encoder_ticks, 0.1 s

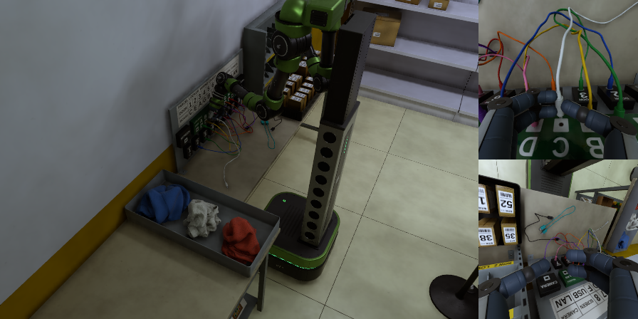R joints 39 -17 143 -1 -108 -138, 299 -323 367, 11 46 -88, -24 87 43, 22, tips 0 -20 130, 12 18 131, -12 19 130. L joints -23 9 85 -37 -98 -79, 514 103 189, 6 -6 -100, 17 98 -5, 4, tips 0 12 128, 12 -10 130, -12 -8 131. Torso joints 811. Base. Camera -442 1606 1490, 35 -65 -67, -88 -48 1
2492,1856,3673,2040,824,481,22,0,-20,130,12,18,131,-12,19,130,1786,2155,3010,1624,932,1150,4,0,12,128,12,-10,130,-12,-8,131,811,0,0,2048

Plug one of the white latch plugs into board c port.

2491,1857,3673,2040,823,481,22,0,-20,130,12,19,131,-12,19,131,1786,2155,3009,1624,932,1150,0,0,7,126,12,-5,128,-12,-2,128,811,0,0,2048
